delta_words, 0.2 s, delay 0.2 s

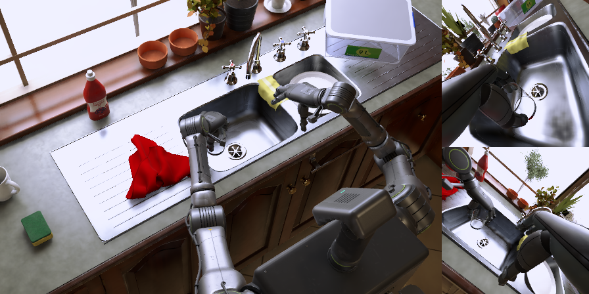R 278 1362 1139, -12 98 13, -68 -18 71, 114, tips 18 -13 147, 25 124 148, 5 125 149, -15 125 145, -33 123 122. L 40 1537 1160, 5 99 9, -45 11 -89, 68, tips 18 -11 148, 25 -96 149, 5 -98 149, -15 -91 144, -32 -93 130. Camera 1675, 3 81 59, 100 -4 0

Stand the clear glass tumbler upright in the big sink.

R right 0t500500500 L left 1 down 75 tipaway 0 close 15t498478497i499511499m500508499r500503499l500500500
